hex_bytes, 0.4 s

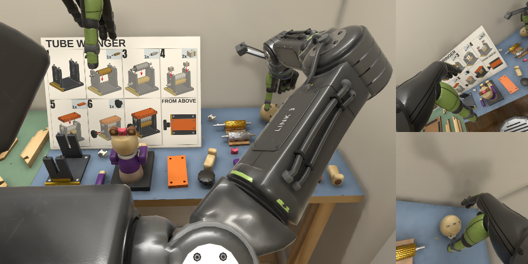R 227 464 749, 0 100 0, 46 0 89, 96, tips 15 -9 124, 24 103 125, 6 103 125, -10 41 66, -21 39 60. L -158 185 460, 0 100 0, 4 0 -100, 96, tips 15 12 123, 21 -106 124, 4 -106 125, -13 -107 122, -28 -104 102. Camera 546, 0 62 78, 100 0 0

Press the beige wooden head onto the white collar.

8137FE92E80080080029280080F8007FE7B48077FF7A97FF7F47F68078077FE800800800800800800800000800800800800800800800800800800800800800800800
